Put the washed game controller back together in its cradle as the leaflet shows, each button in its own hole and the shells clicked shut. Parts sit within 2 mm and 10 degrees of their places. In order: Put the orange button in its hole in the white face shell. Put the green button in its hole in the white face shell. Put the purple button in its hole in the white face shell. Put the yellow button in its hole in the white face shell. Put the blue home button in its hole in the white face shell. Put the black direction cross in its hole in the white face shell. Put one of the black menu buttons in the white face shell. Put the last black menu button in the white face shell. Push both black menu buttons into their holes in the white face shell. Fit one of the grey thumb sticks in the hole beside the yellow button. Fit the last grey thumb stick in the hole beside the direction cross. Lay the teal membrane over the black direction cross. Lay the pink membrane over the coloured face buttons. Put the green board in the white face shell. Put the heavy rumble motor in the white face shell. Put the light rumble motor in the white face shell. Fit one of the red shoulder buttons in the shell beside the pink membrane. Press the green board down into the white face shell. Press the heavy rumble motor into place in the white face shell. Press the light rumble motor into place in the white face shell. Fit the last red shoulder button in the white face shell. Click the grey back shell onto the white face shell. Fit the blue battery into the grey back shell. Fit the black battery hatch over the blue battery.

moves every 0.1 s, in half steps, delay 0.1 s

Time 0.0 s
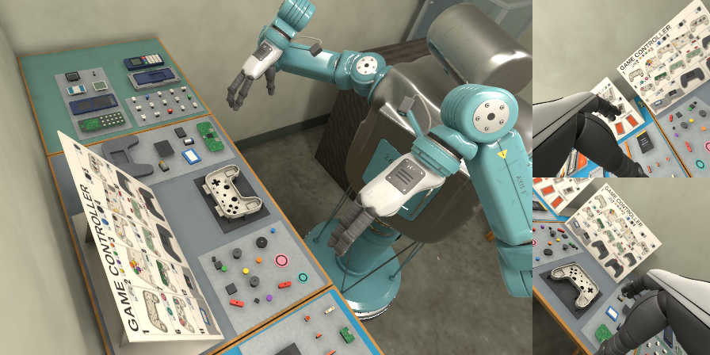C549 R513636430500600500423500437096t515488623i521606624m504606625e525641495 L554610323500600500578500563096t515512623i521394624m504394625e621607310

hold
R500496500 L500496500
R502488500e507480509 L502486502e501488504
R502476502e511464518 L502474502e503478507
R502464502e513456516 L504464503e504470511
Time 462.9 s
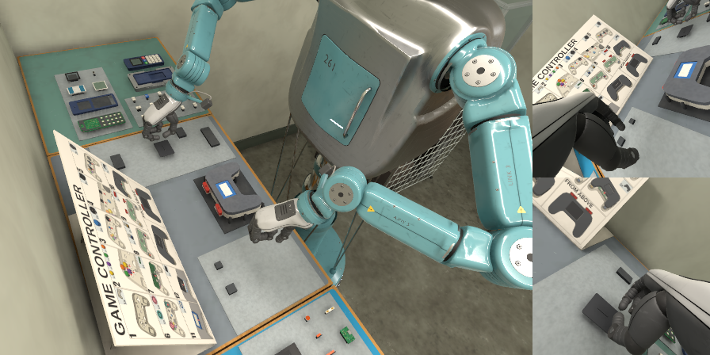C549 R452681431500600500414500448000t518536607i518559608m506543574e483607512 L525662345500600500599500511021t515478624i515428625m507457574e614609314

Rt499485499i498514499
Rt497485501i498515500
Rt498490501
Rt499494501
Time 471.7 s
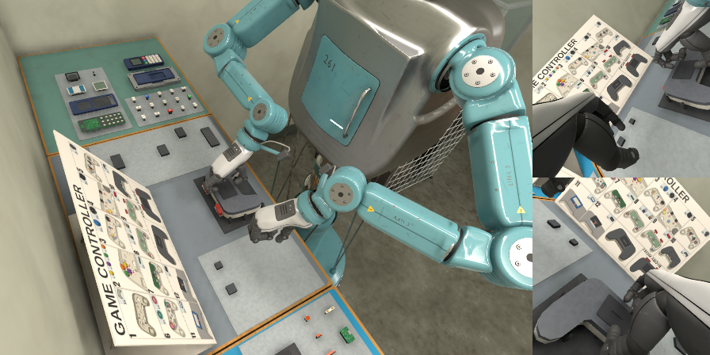C549 R501678389500600500414500449028t517517607i516577607m506543574e491627470 L525662345500600500599500511021t515478624i515428625m507457574e614609313

Rt501512499i501488500
Rt501508500i502488500
Ri500495500
Rt500503500i500495500
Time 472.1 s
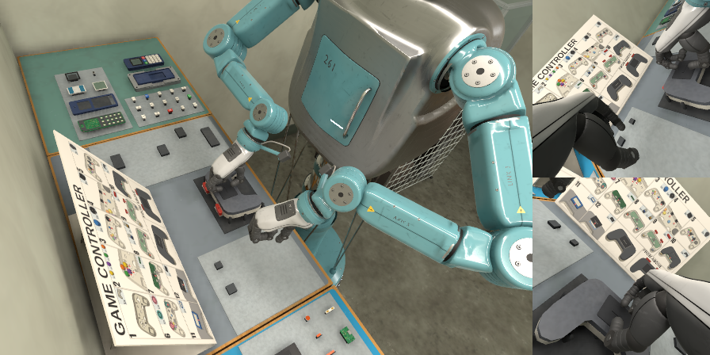C549 R501678389500600500414500449010t518529606i518564608m506544574e491627469 L525662345500600500599500511021t515478624i515428625m507457574e614609313

R500502500t500505500i500496500
R500506500t499498499i500497499
R501508498t500502498i501493497m500500498
R501508498t500502500i500499500m499500500
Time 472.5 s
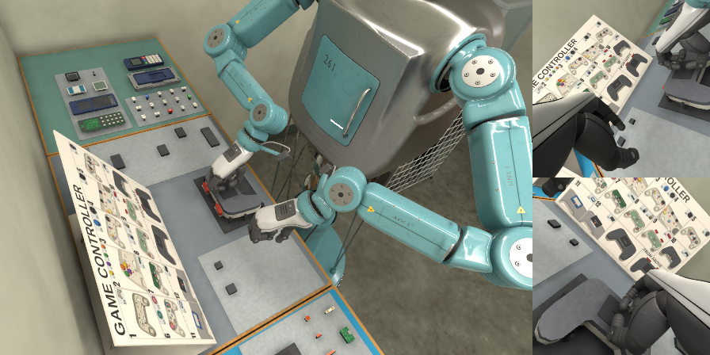C549 R501679389500600500414500449003t517533606i518558608m506544574e492627469 L525662345500600500599500511021t515478624i515428625m507457574e614609313

R500508500
R499508502m500500501
R501508503t501503498i501497499m500500499
Rt501506497i501494498m500500497
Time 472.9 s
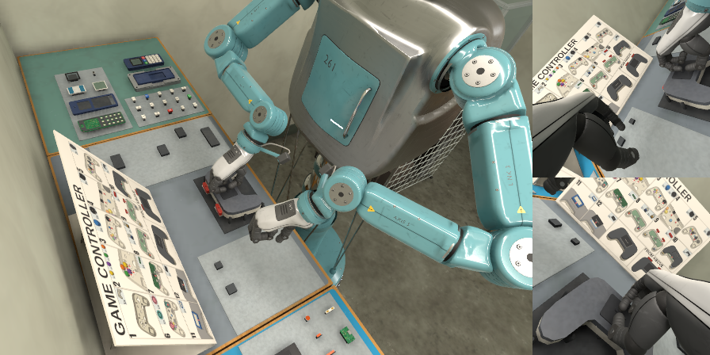C549 R501680389500600499414500449000t517535606i519556607m506543574e492628469 L525662345499600500599500511021t515478624i515428625m507457574e614609313

Rt501506497i501494497
R502506501t500499502i499505503m500500502
Rm500500502
Rt499498503i498506504m500500502
